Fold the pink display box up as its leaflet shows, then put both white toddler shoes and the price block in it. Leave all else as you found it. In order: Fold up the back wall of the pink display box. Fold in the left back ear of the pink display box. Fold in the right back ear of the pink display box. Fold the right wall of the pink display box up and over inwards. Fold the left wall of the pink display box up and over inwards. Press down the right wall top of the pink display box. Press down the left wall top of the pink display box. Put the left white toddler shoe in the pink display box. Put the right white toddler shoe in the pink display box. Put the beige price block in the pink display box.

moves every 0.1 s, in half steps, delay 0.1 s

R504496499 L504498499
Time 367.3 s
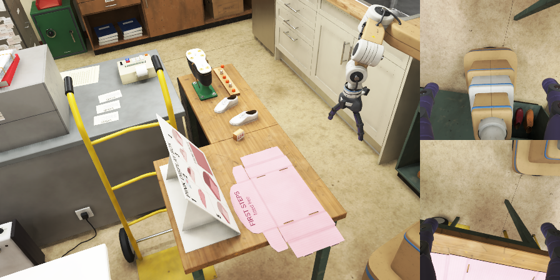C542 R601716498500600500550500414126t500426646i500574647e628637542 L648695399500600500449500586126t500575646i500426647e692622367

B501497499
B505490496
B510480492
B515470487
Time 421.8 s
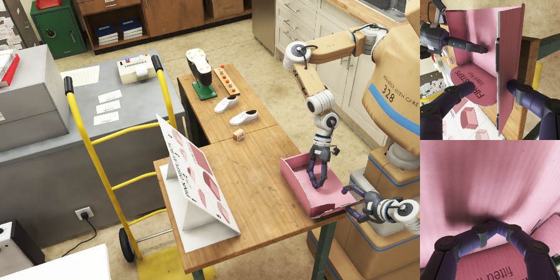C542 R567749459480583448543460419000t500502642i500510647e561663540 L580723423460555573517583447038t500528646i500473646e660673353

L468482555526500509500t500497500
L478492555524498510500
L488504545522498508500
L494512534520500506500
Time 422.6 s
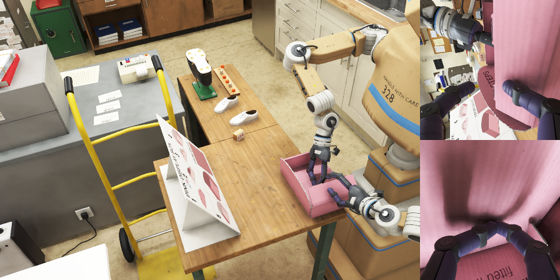C542 R567748459480583448543460419000t500502642i500510647e561663540 L573723436456531584509595470032t500522645i500473646e656683357

L514514469t500506501
L516518464t500507502
L513524471493500497500t500508502
L507528484487500496500t500507502
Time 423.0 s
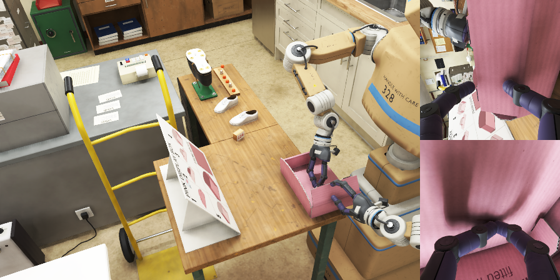C542 R567748459479583448543460419000t500502642i500510647e561663540 L576727429456532584510595469036t500526646i500473646e659683356

L502528500478500494500
L500530508471498489500t500511502i500498500
L496514513468500490500t500503500i500498500
L499506515468500490500t500501499i500496500
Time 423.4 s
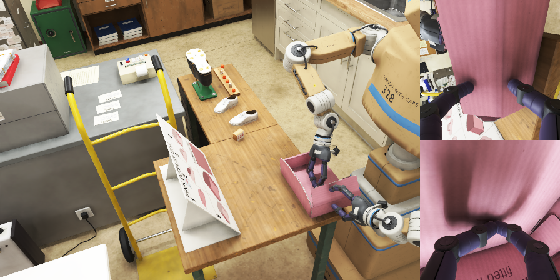C542 R567748459480583448543460419000t500502642i500510647e561663540 L575733429458549577515587453045t500532647i500471646e655680356

L497502517468500490500t500499499
L497502517465500488500t500502499i500495500
L497504517465500488500t500502500
L497508517465500488500i500495501
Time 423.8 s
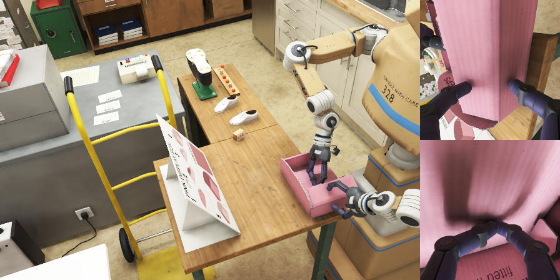C542 R567748459479583448543460419000t500502642i500510647e561663540 L575734431462568563520572434049t500533646i500468646e647675358

L497510517467500488500
L499512515467500488500e435468533
L498514513468500490500
L500514510466500490500
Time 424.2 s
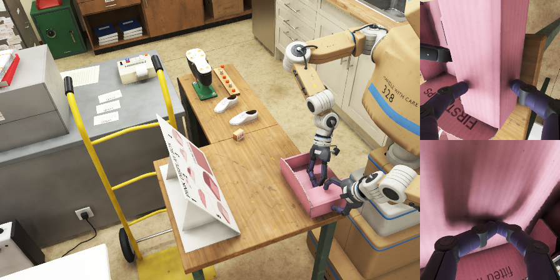C542 R567749459480583448543460419000t500502642i500510647e561663540 L574738434468584543526552418053t500534646i500464647e635669364

L500514510465500488500i500501501
L498514511465500488500
L500518510468500490500i500504501
L500516508469500490500i500501500
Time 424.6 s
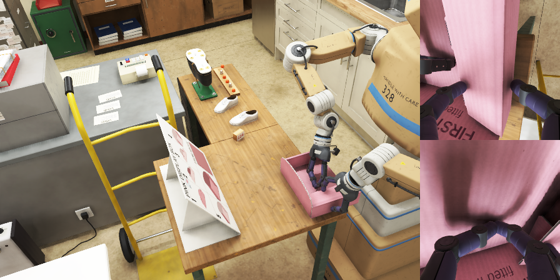C542 R567749459480583448543460419000t500502642i500510647e561663540 L574741435474594523528530409054t500534646i500464647e623665375

L501514504469500490500t500494499i500509498
L503510504470500492500e452470568
L504512501468500490500e455462574
L504510499468500490500e457460582
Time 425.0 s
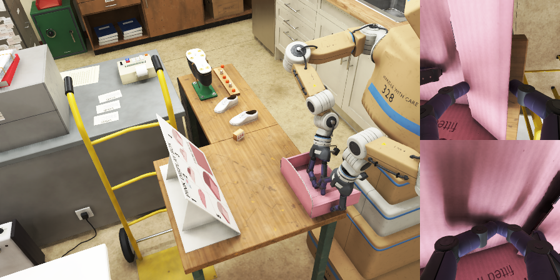C542 R567749459480583448543460419000t500502642i500510647e561663540 L574743435480598505529511405046t500530645i500468645e613659388

L504508497468500490500e465466584
L504504497467500488500t500495499i500506500e468472590
L504504497467500488500i500506500e474476595
L504502497468500492500t500496500i500506500e481480591
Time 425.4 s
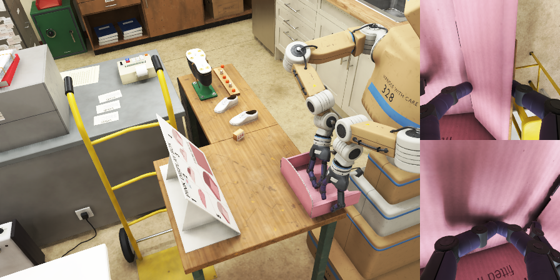C542 R567749459480583448543460419000t500502642i500510647e561663540 L574745434488597480529484406036t500525644i500472645e607652406

L504498497479500496500t500496500i500506500
L504498497i500506500
Lt500497500i500507499
Lt500497500i500508499
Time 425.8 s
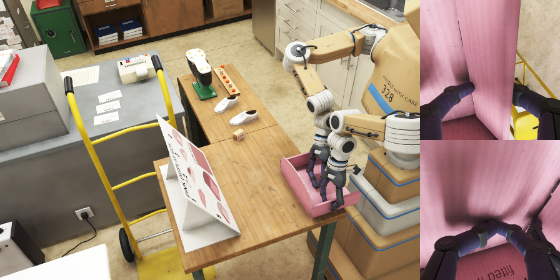C542 R567749459480583448543460419000t500502642i500510647e561663540 L574745433489596474529478407032t500522645i500473646e606650413

Lt500497500
Li500508499
Lt500496499i500509498
Lt500495499i500510498
